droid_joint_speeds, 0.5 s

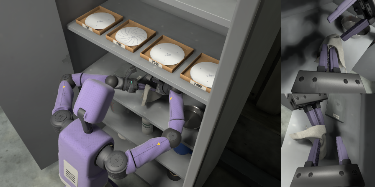R joints 110 31 -73 69 -60 66 -83, 519 -16 149, 20 79 -58, 79 22 57, 34. L joints 107 50 -88 111 60 -25 -145, 506 25 118, 65 -70 -31, -73 -68 0, 3. Torso joints 132. Camera -225 -531 1110, 51 42 -75, 63 -78 0

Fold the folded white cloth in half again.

[0.00, 0.00, 0.00, 0.00, 0.00, 0.00, 0.00, 0.50, 0.00, 0.00, 0.00, 0.00, 0.00, 0.00, 0.00, 0.99, 0.000]
